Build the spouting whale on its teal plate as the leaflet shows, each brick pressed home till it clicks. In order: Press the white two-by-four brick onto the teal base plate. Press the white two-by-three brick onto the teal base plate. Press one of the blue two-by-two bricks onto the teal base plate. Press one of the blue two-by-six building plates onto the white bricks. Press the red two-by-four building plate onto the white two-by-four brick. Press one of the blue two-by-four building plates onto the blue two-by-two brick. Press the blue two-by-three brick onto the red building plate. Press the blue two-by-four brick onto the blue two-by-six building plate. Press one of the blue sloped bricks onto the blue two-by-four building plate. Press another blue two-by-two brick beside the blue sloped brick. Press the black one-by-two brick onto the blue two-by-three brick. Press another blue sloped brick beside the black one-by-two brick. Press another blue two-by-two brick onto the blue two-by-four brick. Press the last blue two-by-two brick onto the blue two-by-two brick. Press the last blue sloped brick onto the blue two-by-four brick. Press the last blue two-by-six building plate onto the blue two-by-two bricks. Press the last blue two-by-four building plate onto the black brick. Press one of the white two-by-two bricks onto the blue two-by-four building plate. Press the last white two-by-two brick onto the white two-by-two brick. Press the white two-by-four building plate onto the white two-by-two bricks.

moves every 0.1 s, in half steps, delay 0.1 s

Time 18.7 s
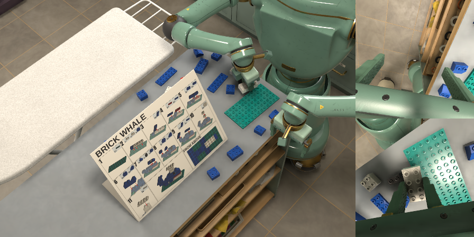C556 R538825491515598509548501412030e475786529 L564821428500600500427500569110e636770434

R540520474498478500500
R519514487498490498500
R506506496
R500502500
hold
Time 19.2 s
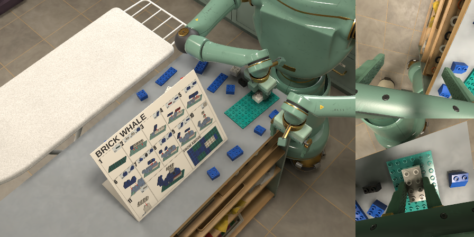C556 R548829485514598512564500423030e484790520 L564821428500600500427500569110e636770434

hold
hold
R500502504500498500500
R502506508
R502508508500498502500
R502508506
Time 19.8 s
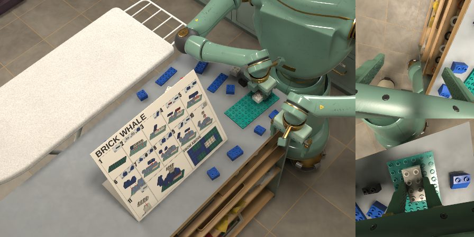C556 R548830486513598512565500424030e483791521 L564821428500600500427500569110e636770434

Re502514502
R500504502
R502506502
R502508502
R502508500
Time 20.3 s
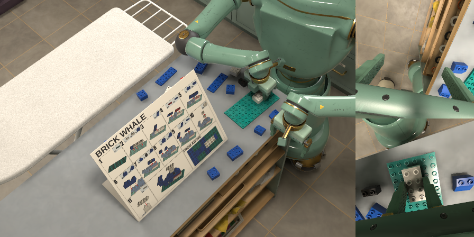C556 R548832487513598512565501424030e484793521 L564821428500600500427500569110e636770434

R500512500
R500516500
R500520500
hold
hold
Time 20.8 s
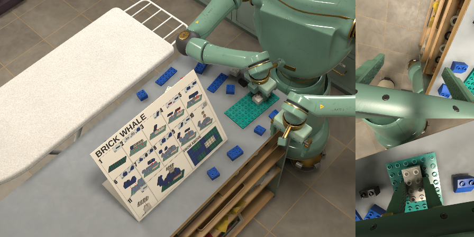C556 R548833487513598512565500424030e484794521 L564821429500600500427500569110e636770434

R500506500
R500500500
R500498500
R502498502500500500518
hold
hold
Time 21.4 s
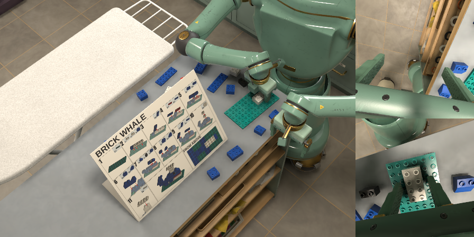C556 R548833487513598512565500424048e484794521 L564821428500600500427500569110e636770434

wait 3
R500474502
R496450504500502500500
R475442511500516500500
R451444521500530498500
R426452530500546498500
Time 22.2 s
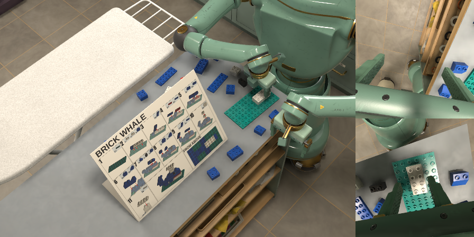C556 R546825488514598511561500421048e481786522 L564821428500600500427500569110e636770434

R410464533502556498500
R402474531502564496500e438484601
R396482526502568496500e446492607
R397490520502568496500e458494604
R399492512502568498500e469494596
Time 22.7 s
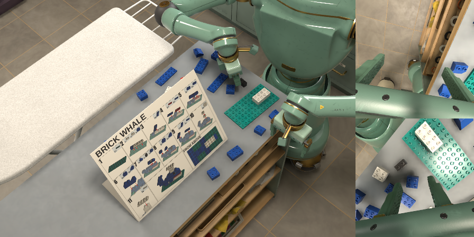C556 R522816495520598502513499401048e465779546 L564821428500600500427500569110e636770434

R402494504500568498500
R404496497500568498500
R404500489500568498500
R407502483498568498500
R409502475498568498500
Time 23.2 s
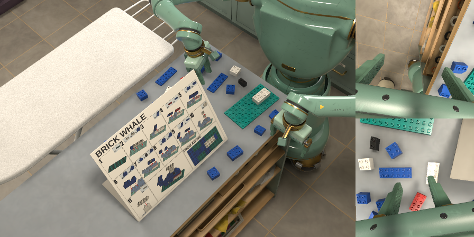C556 R495814496521597489450500413048e459778567 L564821428500600500427500569110e636770434

R410504467498568500500
R412506459498568500500
R415506453496568500500
R415508445496568500500
R419510439496568502500
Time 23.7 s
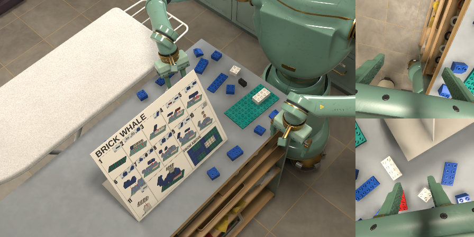C556 R470816486511597476408501461048e459778569 L564821428500600500427500569110e636770434

R420512431496570502500
R424512426496568502500
R427514418496568502500
R431516416496566504500
R437518414496562504500
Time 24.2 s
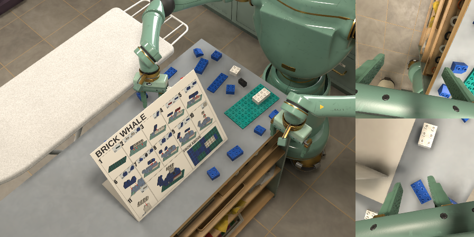C556 R448820468494596473403501524048e462778553 L564821428500600500427500569110e636770434

R446520419496554504500
R462520436498540504500
R476520457498526504500
R489512477498514504500
hold
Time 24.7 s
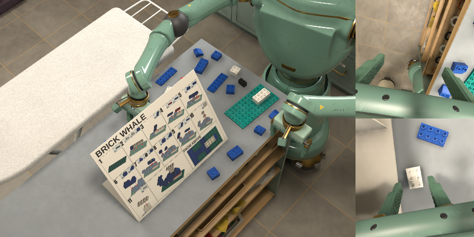C556 R435826450482596477423501564048e475778528 L564821428500600500427500569110e636770434

hold
hold
hold
hold
R502518500500498500500
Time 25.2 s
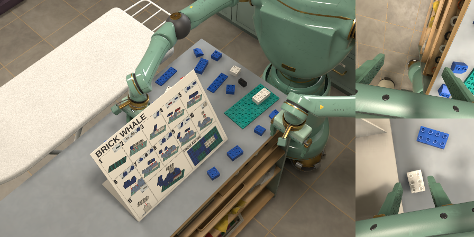C556 R435826449480595477424500565048e476778527 L564821428500600500427500569110e636770434

R502538502500496500500
R502540502
R500530500
R502516500
R502506502
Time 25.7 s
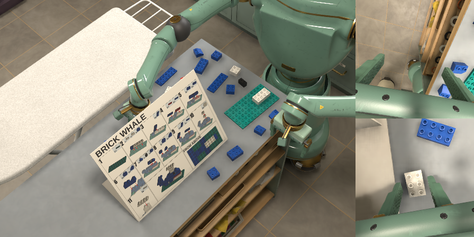C556 R435834449481595476423500564048e476783527 L564821428500600500427500569110e636770434

hold
hold
R500498500500500500460
R500498500500500500460
R502498500500500500460
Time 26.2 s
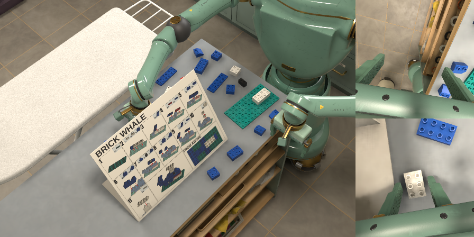C556 R435835449481595476423500564043e476783527 L564821428500600500427500569110e636770434

R502500502500500502490
R502500502500500502490
R500498502500500500490
hold
hold
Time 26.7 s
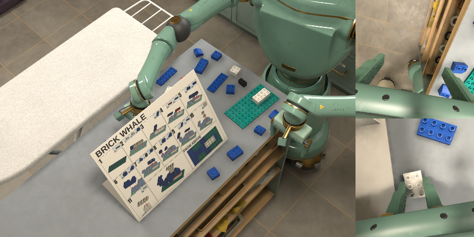C556 R435835449480595476423500564030e476783528 L564821428500600500427500569110e636770434

hold
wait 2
R503486514
R508472531
R519470561e447484581
R531474588500502498500
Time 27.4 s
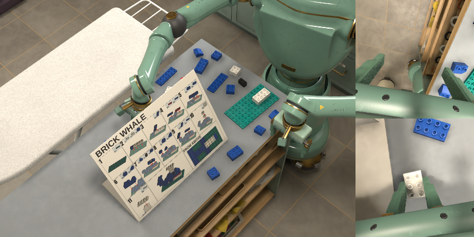C556 R436831453480595476423500564030e472782532 L564821428500600500427500569110e636770434

R542480601500504498500
R552484601502504498500
R563488596504504496500
R571488588502504496500
R584488575502504498500
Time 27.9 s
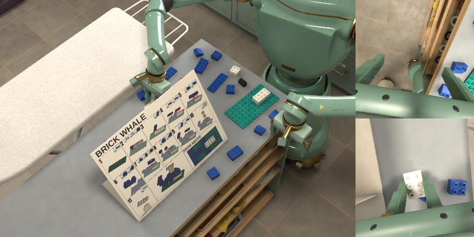C556 R451826480479595476426500567030e459778566 L564821428500600500427500569110e636770434

R595492557504504498500
R604494538504506498500
R609496520502506498500
R610496504502504498500
R613498492502504498500
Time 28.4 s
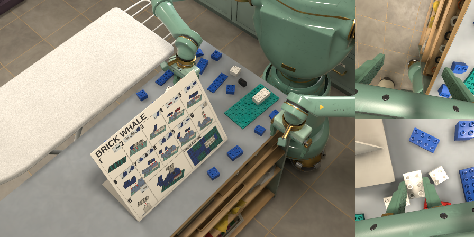C556 R476824489478595478429500570030e459775568 L564821428500600500427500569110e636770434

R611498484500504500500
R609500478500504500500
R610502474500504498500
R608502472500504498500
R608504472500504500500
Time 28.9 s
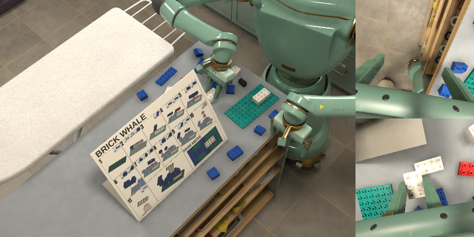C556 R506825483478595479432500573030e465769547 L564821428500600500427500569110e636770434

R604506472500504500500
R601510478500504498500
R593514485500504498500
R571518490
R546520495498502500500
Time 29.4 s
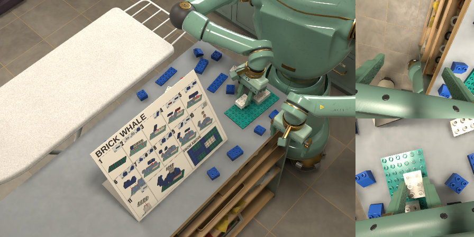C556 R532828477477595481435500576030e482763523 L564821428500600500427500569110e636770434

R522514499
R506506502
R502502502
hold
hold
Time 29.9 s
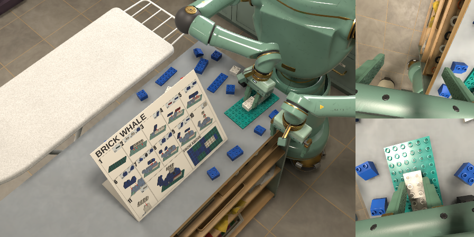C556 R537830476477595480435500576030e486763518 L564821428500600500427500569110e636770434

hold
R502500502
R504500502500498498500
R504500502
R504500504
R504502504e500508498
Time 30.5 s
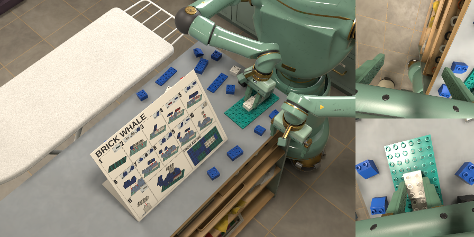C556 R537831477478595480434501576030e486764518 L564821428500600500427500569110e636770434

hold
R500504502
R500506502
R502508502
R502510500
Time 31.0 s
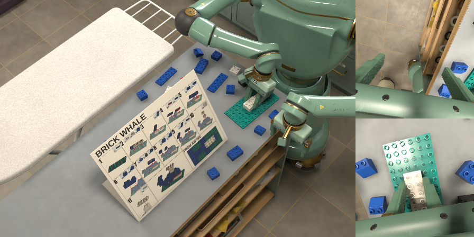C556 R538832477478595480435501576030e486765518 L564821428500600500427500569110e636770434

R500512500
R500516500
hold
hold
R500504502
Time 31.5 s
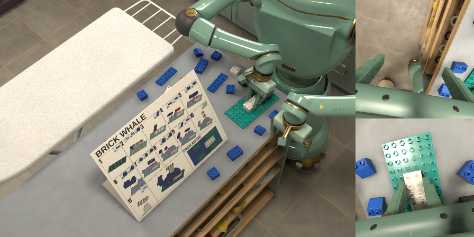C556 R538833477477595479435501576030e486766518 L564821429500600500427500569110e636770434

R500500502
hold
R500498502502500500518
hold
hold
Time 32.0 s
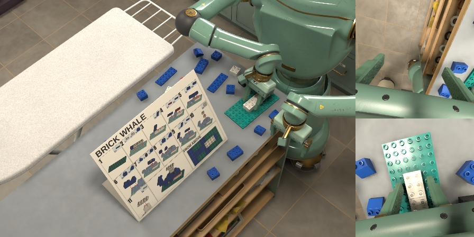C556 R538833477477595480434500576048e486766518 L564821428500600500427500569110e636770434

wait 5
R500500502
hold
hold
hold
R500480502
R498460504500498498500
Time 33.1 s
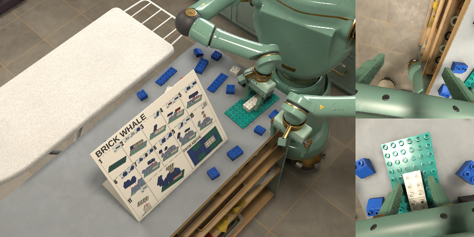C556 R537832477477595481435500576048e486766518 L564821428500600500427500569110e636770434

R493448510502488496500
R485450519506480494500
R479464525508474492500e460508540
R476480529511470491500e458522542
R476494531510468493500
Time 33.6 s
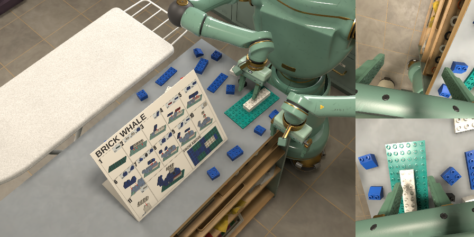C556 R534821482486597482423501564048e480761525 L564821428500600500427500569110e636770434

R476498531512468493500
R476502531512470493500
R476506531512470495500
R476510531512470495500
R476512531512470497500
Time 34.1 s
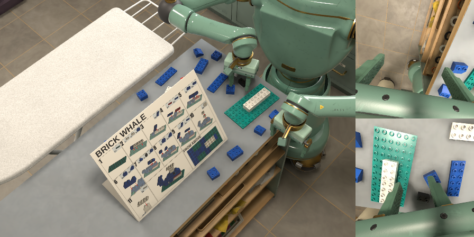C556 R527822490496599490408501538048e471768536 L564821428500600500427500569110e636770434

R476514529512472497500
R479516525512474497500
R483518519510480499500
R489518515506488500500
R496510508502494500500
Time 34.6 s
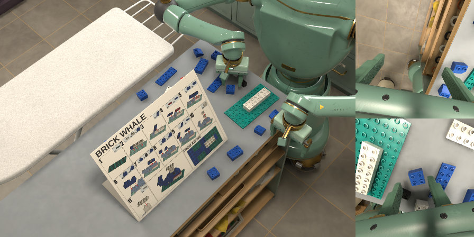C556 R521826496500600499401500516048e466774543 L564821428500600500427500569110e636770434

hold
hold
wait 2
R500518500500498500500
R500534500e500534498
R500536500500498500500
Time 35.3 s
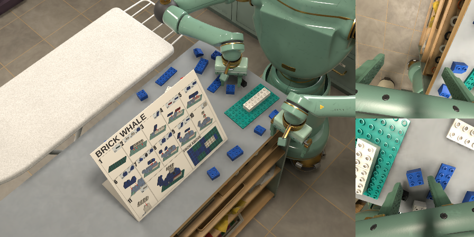C556 R521829497500600500401500514048e466776544 L564821428500600500427500569110e636770434

R502528500
R502516502
R502506502
hold
hold
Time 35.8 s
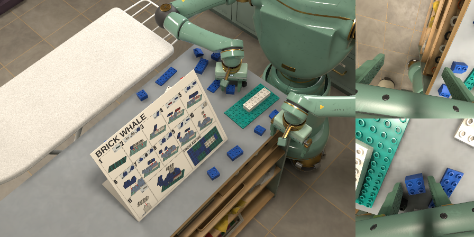C556 R521835497500600500401500513048e466782543 L564821428500600500427500569110e636770434

R500500500500500500460
R500500500500500500460
R500498502500500500460
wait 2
R500500500500500500463
hold
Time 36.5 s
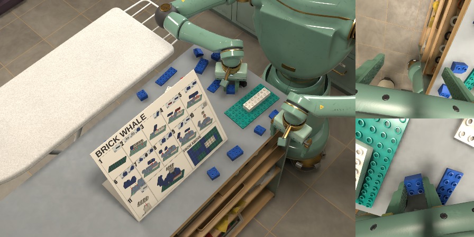C556 R521835497500600500401500513030e466782543 L564821428500600500427500569110e636770434

hold
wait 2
R502484496500504500500
R505468490500508500500
R509460478500518500500
R512460467500526500500
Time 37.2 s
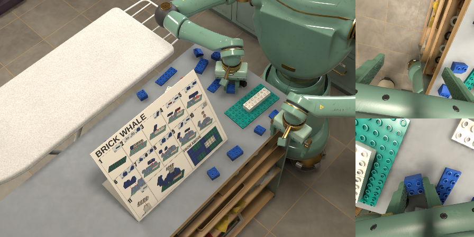C556 R521832496500600500401500516030e466779542 L564821428500600500427500569110e636770434

R514464461500532500500
R514468461500534502500
R514472461500532502500
R514476459498532500500e524480469
R514482459498534500500e522488471
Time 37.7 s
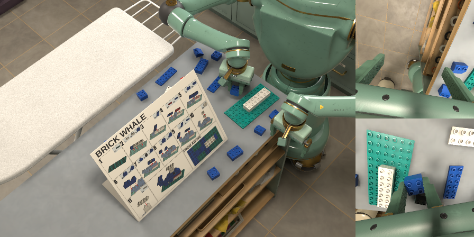C556 R525823485500600501410499543030e472768534 L564821428500600500427500569110e636770434

R514488459500534500500e524484471
R514496459500534500500e526484471
R514504461498532500500e524494473
R512526467498528500500
R509544474498522500500
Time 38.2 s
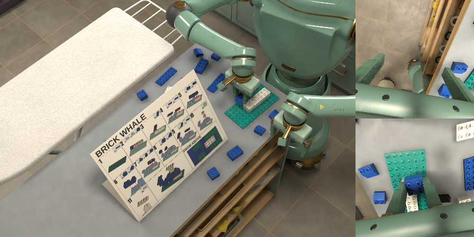C556 R528821474500600501428499569030e479765526 L564821428500600500427500569110e636770434

R505546484498512500500
R502538496
R502524502
R500510502500500500500
hold
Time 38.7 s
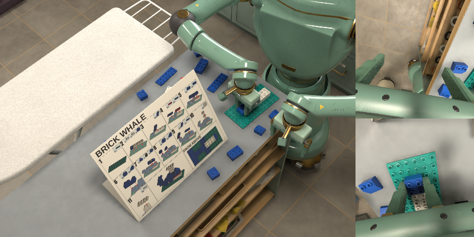C556 R530831470500600500436500577030e481771522 L564821428500600500427500569110e636770434

hold
hold
R502500502
R504500504500498500500
R504502506
R502502504
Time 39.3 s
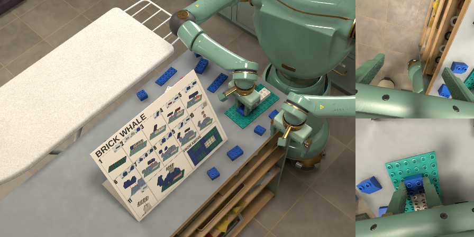C556 R530832470500600500435500576030e481771522 L564821428500600500427500569110e636770434

R500504502
R500506502
R500508500
R500510500
R500514500
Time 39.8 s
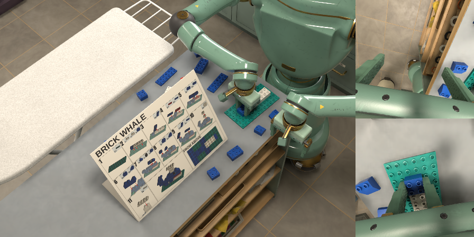C556 R530833471500600501435500576030e480772523 L564821428500600500427500569110e636770434

R500516500
hold
hold
R500506500
R500500502
R502498502
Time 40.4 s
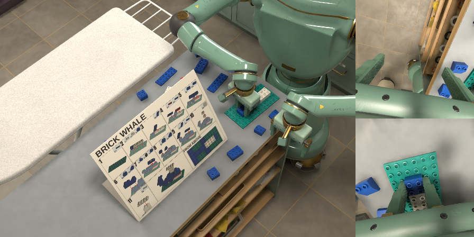C556 R530834471500600500435500576030e480773523 L564821428500600500427500569110e636770434

R502498502500500500517
hold
hold
hold
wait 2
R500478500
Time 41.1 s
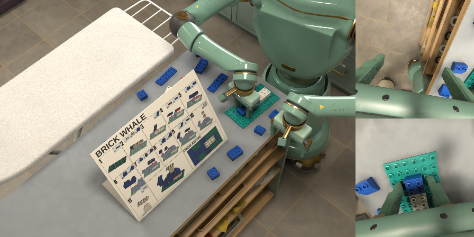C556 R530833471500600500435500576047e480772523 L564821428500600500427500569110e636770434

R496456504500498500500
R481442513500488500500
R464438526500474500500e474476535
R442448541500460500500e461492552
R425462552500448500540
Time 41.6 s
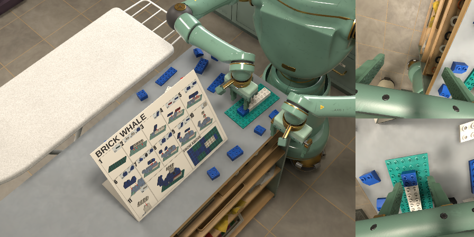C556 R524821475501600500425500567047e475766530 L564821428500600500427500569110e636770434

R417476557500442500540
R417488557502440500540
R415494559502440502526
R415498559500440502500
R415502559502438500500e471534583
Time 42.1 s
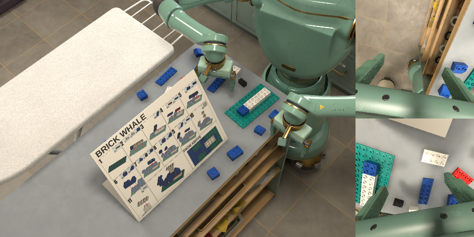C556 R504816488500600500403500524109e465770548 L564821428500600500427500569110e636770434

R415506559502440500500e477540583
R415510557500440500500
R415514559500440502500
R415518559500440502500
R417520557500442502500
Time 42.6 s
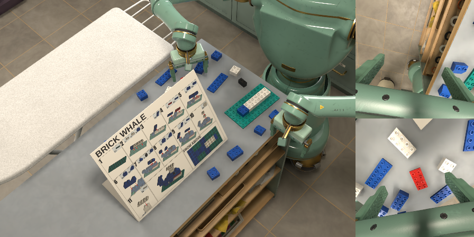C556 R481818504501600499406500467109e459779571 L564821428500600500427500569110e636770434

R423524554500446502500
R431528548500452500500
R450528535502466500500
R469526522502478502500
R485516509500490502500
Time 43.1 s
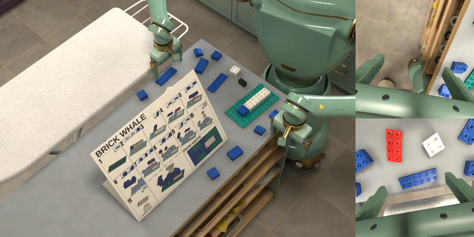C556 R462825517501600500430501429109e460785588 L564821428500600500427500569110e636770434

R496504504
hold
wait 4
R502500500
hold
R502498500
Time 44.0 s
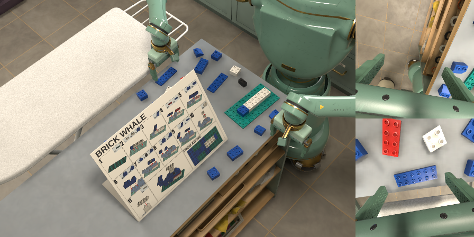C556 R460827518500600500433500426109e460785589 L564821428500600500427500569110e636770434

hold
hold
R498522500500496500500
R496544500
R496546502500498500500
R498534502
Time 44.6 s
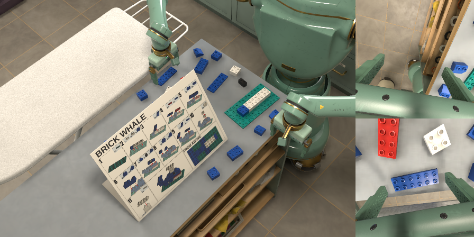C556 R459833518500600500435500424109e460787589 L564821428500600500427500569110e636770434

R500520502
R502508500
hold
hold
R500498502500500500460
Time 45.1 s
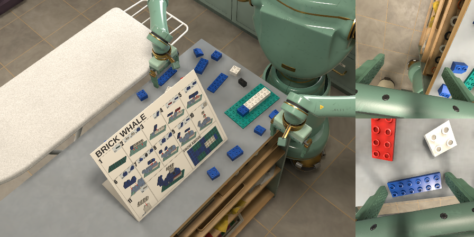C556 R459837518500600500435500424109e461789590 L564821428500600500427500569110e636770434

R500498502500500500460
R500498500500500500460
R500498500500500500490
R502500500500500500490
R502500502500500500490
hold
R500498500
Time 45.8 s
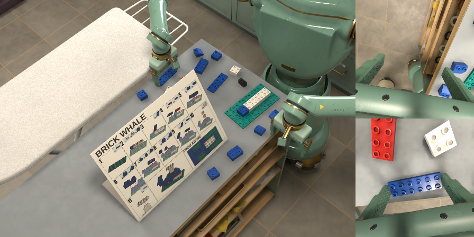C556 R459837518500600500435500424095e461789590 L564821428500600500427500569110e636770434

hold
hold
hold
R502478502500498500500
R510456501500496500500
R534442498500486500500
